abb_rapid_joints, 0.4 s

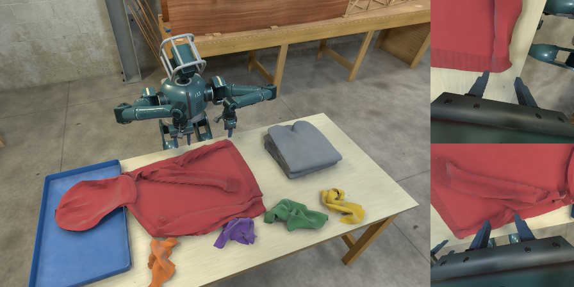R joints 119 27 -91 84 -65 105 60, 462 -112 1036, 0 0 -100, 0 -100 0, 50. L joints 106 54 -87 128 -69 98 -14, 319 184 912, -7 1 -100, -100 1 7, 55. Torso joints 250. Base. Camera 1383 -249 1938, -68 23 -70, 31 95 0
T_ROB_R: MoveAbsJ [118.5,26.9,-90.8,83.6,-65.5,104.7,59.7], vmax, fine, tool0;
T_ROB_R: g_MoveTo 50.4;
T_ROB_L: MoveAbsJ [105.9,53.7,-87.3,128.3,-69.0,97.5,-14.3], vmax, fine, tool0;
T_ROB_L: g_MoveTo 54.9;
Set_torso [249.8];
Set_base [0.0,0.0,0.0];

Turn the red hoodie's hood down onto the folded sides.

T_ROB_L: MoveAbsJ [105.5,52.5,-87.4,128.3,-68.3,97.0,-13.1], vmax, fine, tool0;
Set_base [-0.1,-0.2,0.0];
